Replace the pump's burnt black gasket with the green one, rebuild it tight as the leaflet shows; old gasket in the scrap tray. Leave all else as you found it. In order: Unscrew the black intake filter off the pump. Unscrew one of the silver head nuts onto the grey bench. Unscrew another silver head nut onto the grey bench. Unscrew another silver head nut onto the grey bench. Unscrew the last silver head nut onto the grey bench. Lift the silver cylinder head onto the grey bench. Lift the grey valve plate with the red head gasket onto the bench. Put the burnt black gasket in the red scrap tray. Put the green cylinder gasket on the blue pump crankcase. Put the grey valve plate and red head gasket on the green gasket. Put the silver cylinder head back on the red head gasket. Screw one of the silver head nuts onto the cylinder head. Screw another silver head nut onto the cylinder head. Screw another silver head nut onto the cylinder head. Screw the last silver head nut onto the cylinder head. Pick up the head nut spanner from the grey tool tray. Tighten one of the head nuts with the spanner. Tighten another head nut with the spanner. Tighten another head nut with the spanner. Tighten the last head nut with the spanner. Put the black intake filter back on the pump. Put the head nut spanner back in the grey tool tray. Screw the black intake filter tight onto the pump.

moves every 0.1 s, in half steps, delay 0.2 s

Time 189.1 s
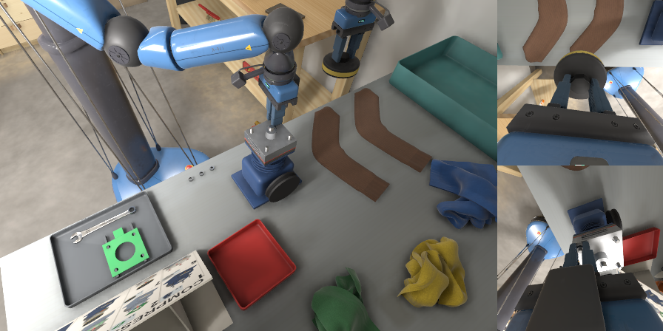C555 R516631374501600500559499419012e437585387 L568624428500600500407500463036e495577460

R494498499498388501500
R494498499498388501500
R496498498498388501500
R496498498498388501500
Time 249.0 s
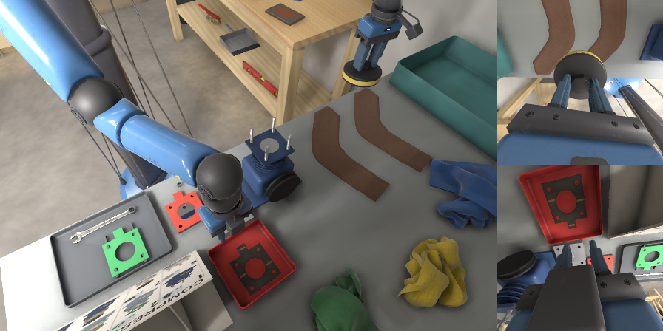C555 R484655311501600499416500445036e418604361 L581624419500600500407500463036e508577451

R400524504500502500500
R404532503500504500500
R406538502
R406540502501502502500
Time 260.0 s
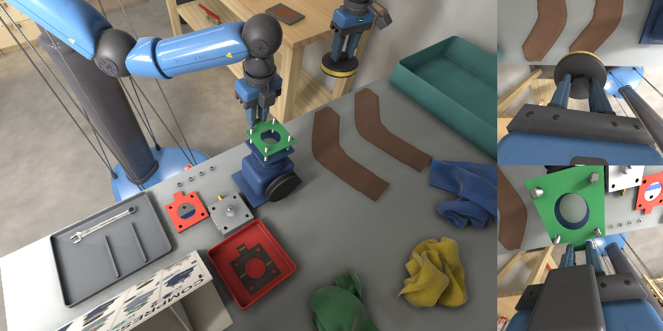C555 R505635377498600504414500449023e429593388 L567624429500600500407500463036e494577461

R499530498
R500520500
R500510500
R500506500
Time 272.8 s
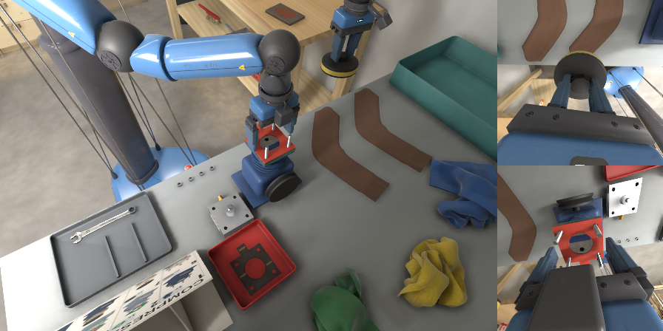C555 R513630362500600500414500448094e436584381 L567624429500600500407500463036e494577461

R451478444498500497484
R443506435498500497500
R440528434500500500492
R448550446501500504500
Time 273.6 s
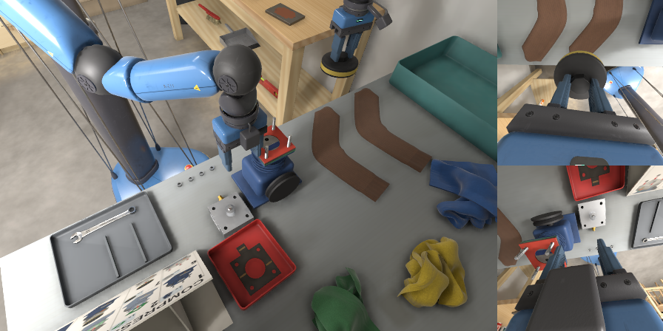C555 R494634341500600500414500448062e423594373 L566624429500600500407500463036e494577461

R479602478498500501492
R479602478
R480594477499500498500
R488556486
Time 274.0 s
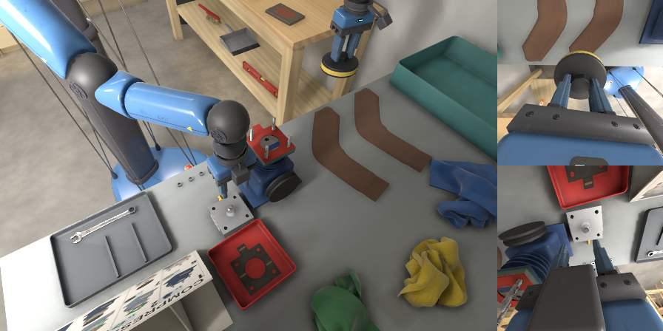C555 R490657336499600500415499448046e419597373 L567624429500600500407500463036e494577461

R496516498
hold
hold
R500498500
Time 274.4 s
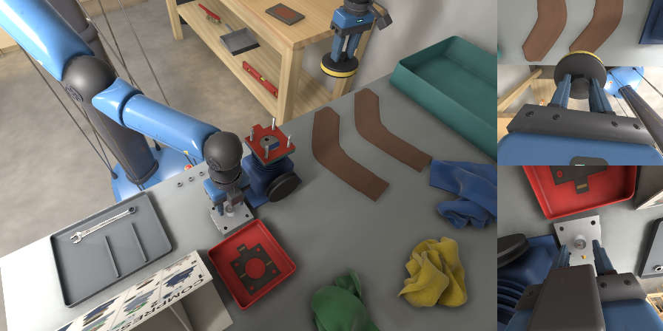C555 R487668334500600500415500448046e418597372 L567624429500600500407500463036e494577461

hold
R500510500500500500492
R500530500
R500536500
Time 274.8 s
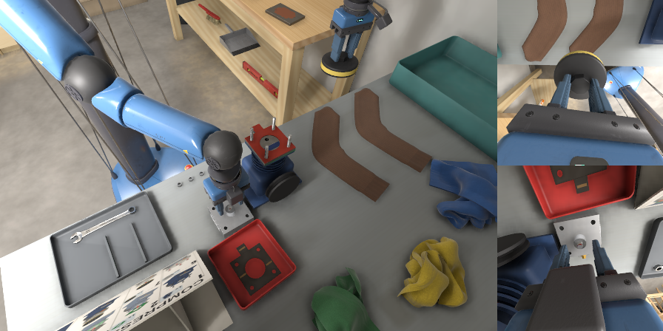C555 R487668334500600500415500448046e418597372 L567624429500600500407500463036e494577461

R500528500
R500518500
hold
R498500501
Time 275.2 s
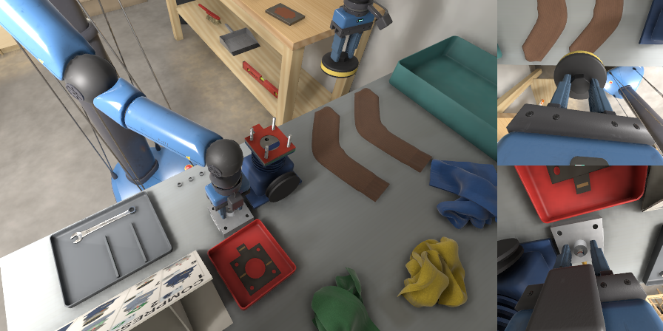C555 R487675334500600500415500448038e420596371 L567624429500600500407500463036e494577461

R498498501500500500462
hold
hold
hold
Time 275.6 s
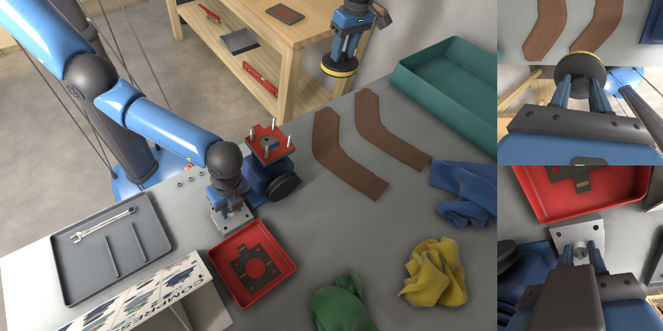C555 R487675334500600500415500448026e420596371 L567624429500600500407500463036e494577461

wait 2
R501462502
R505424504
R508402509
R509392513
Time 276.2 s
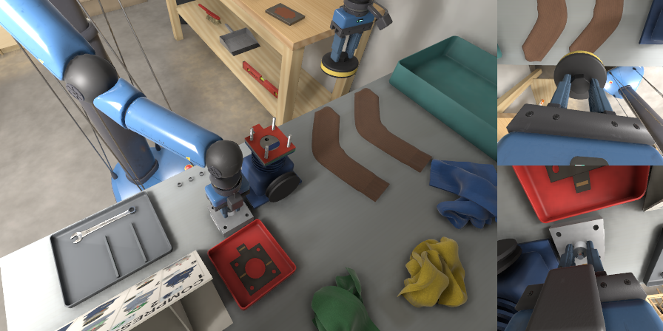C555 R488670334500600500415500448026e418597372 L567624429500600500407500463036e494577461

R510388512
R510390512
R510390512
R513392513499500498500
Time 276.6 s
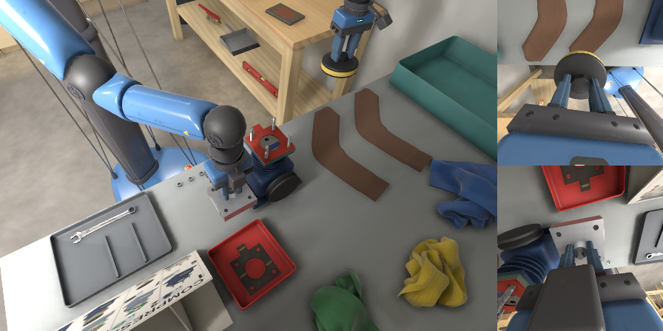C555 R490647336500600500415500448026e420597373 L567624429500600500407500463036e494577461

R519400518495500489500
R529410526492500481500
R539430541493500483500
R548446555497500488500
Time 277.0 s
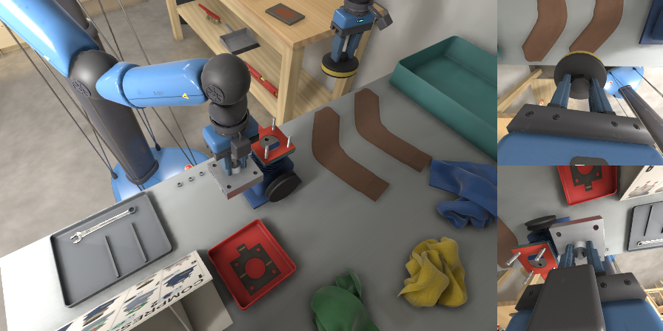C555 R494625340505600497415503448026e423595374 L567624429500600500407500463036e494577461

R555464566502500499500
R563478574504500507500
R559490571506500513500
R546498559505500516500
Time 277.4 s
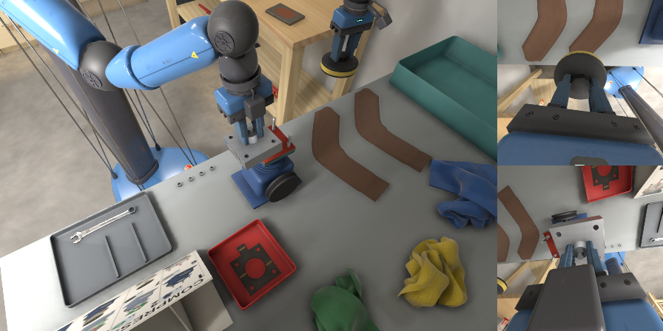C555 R505616352510599496415507448026e432589379 L566624429500600500407500463036e494577461

R523512535503500512500
R503524512502500506500
R496516501
hold
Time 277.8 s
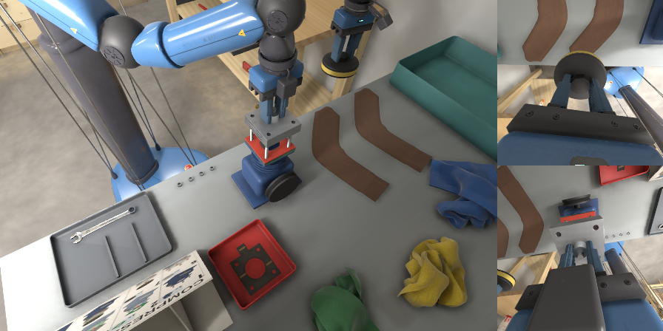C555 R514618363500600499414499448026e439582382 L567624429500600500407500463036e494577461

hold
hold
R498500501
R498504501
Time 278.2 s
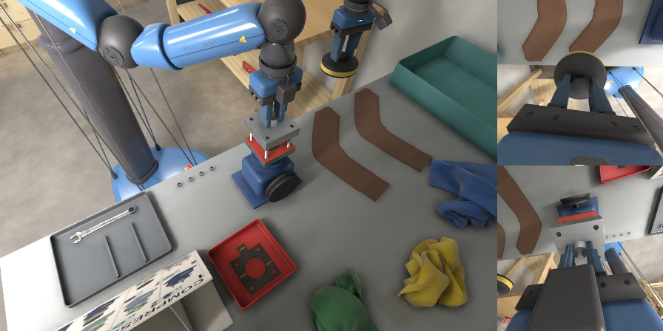C555 R513619363500600500414500448026e438582382 L567624429500600500407500463036e494577461

R498504501
R497504499
R497506499
R498506501
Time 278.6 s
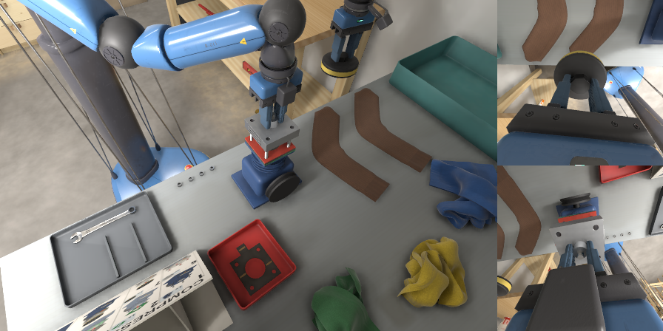C555 R513621363500600500414500448026e438583382 L567624429500600500407500463036e494577461

hold
hold
R498496501
hold
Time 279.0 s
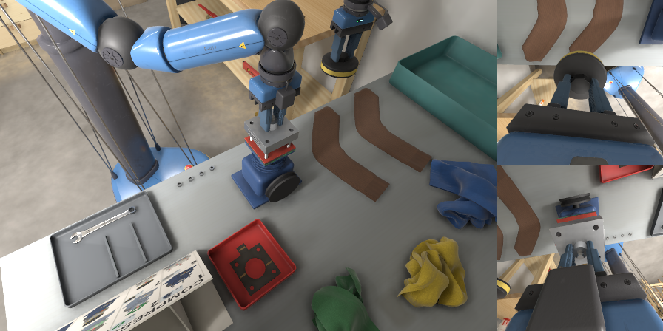C555 R513623363500600500414500448026e438583382 L567624429500600500407500463036e494577461

hold
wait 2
R497494499
hold
R498496501
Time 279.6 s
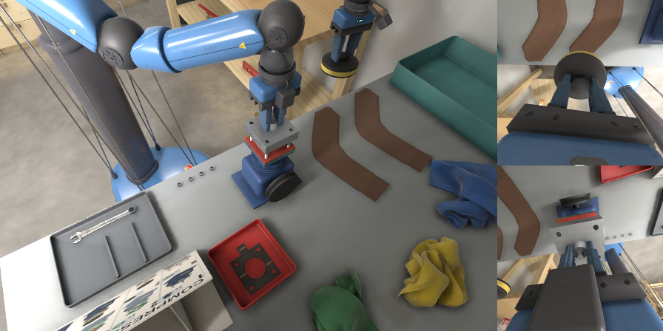C555 R513622363500600500414500448026e438583382 L567624429500600500407500463036e494577461

hold
hold
R498510501
R498524501
R498530501
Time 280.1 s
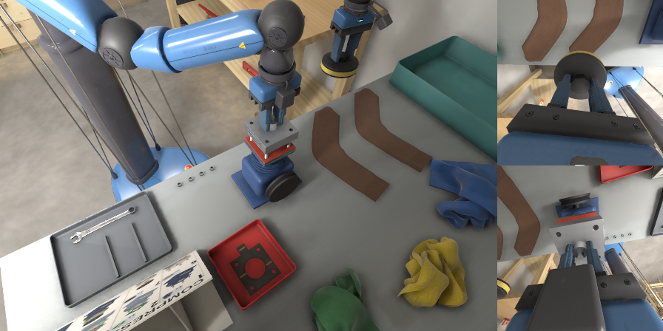C555 R513624363500600500414500448026e437583382 L567624429500600500407500463036e494577461

R498526501
R498518501
R496510501
hold
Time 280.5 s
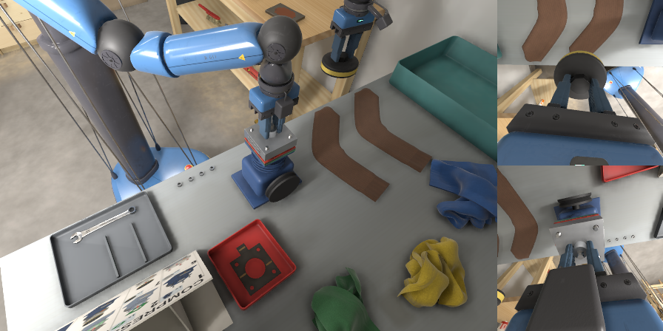C555 R513630363499600500414499448026e436585382 L567624429500600500407500463036e494577461

hold
R498498501500500500518
hold
hold
hold
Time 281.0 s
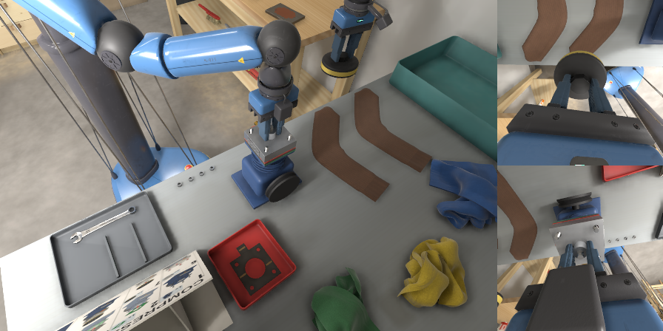C555 R513631363500600500414500448026e436585382 L567624429500600500407500463036e494577461

hold
hold
hold
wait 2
R499474498
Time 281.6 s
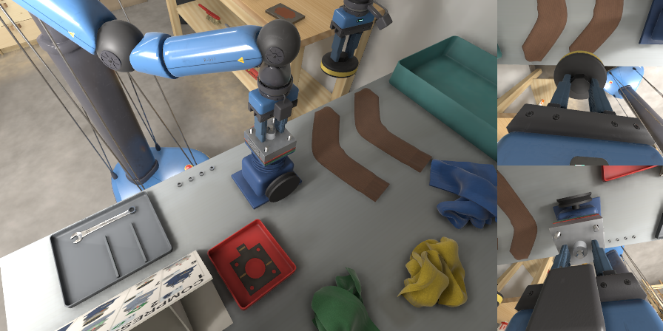C555 R513631363500600500414500448044e436585382 L567624429500600500407500463036e494577461

R496450501
R478454507501500497500
R457472511498500494497
R436490516495500484500
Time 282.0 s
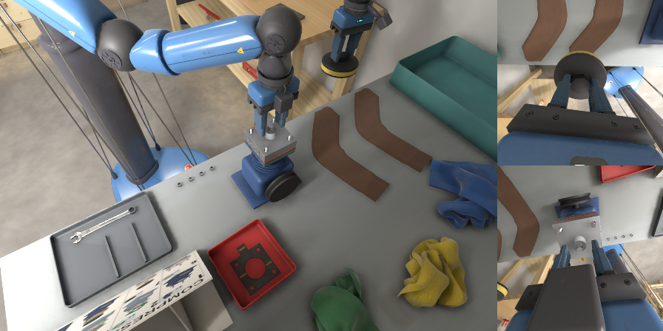C555 R511623363501600500414501448044e435586382 L567624429500600500407500463036e494577461

R422506520495500477500
R418520520495500482500
R423532517497500492495
R434550517502500506500
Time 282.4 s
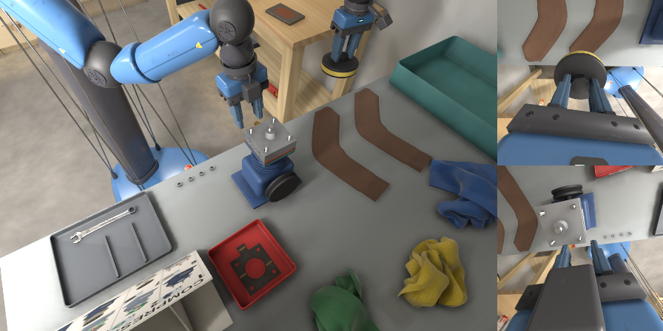C555 R496623367515599496415511448041e417601387 L567624429500600500407500463036e494577461

R445568515505500516500
R457582511506500520500
R465590509504500521495
R469592508503500515500
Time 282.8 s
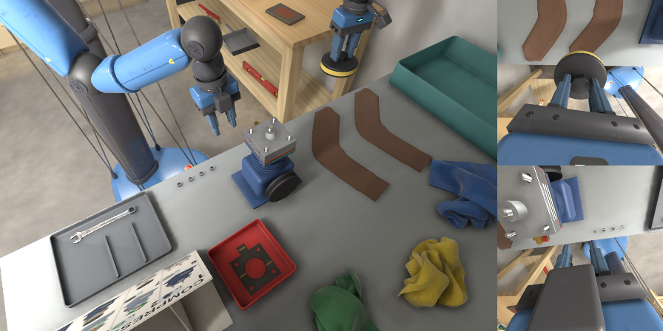C555 R483638370506600499415505448036e407607389 L567624429500600500407500463036e494577461

R471592507
R471594507
R471594507500500500496
R474592508
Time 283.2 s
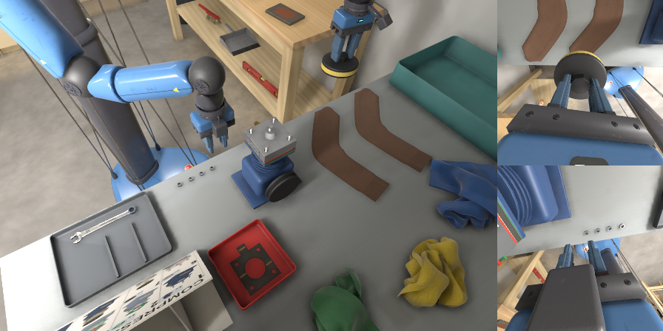C555 R477659372499600500414499448031e400610391 L567624429500600500407500463036e494577461

R477588505
R483556504
R494516502
R498500501
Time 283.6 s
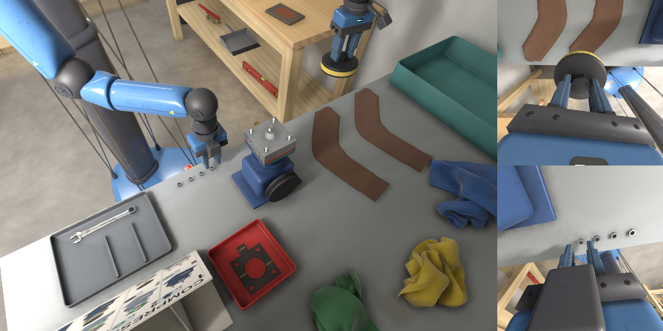C555 R472677373499600500414499448027e395612392 L567624429500600500407500463036e494577461

hold
R500500500
R500510500
R500524500
R500524500
